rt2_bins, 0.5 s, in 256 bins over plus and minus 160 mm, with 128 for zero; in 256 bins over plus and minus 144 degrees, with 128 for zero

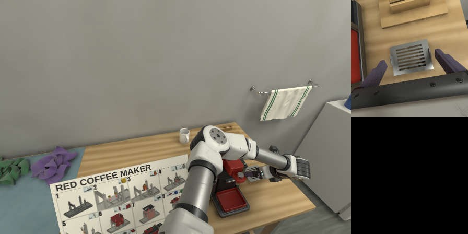R 623 -514 37, 58 2 -82, 4 -100 0, 110. Base. Camera 256 -20 680, 80 -19 -57, -23 -97 0

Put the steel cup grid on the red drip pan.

0 128 128 120 128 128 128 93 128 128 128
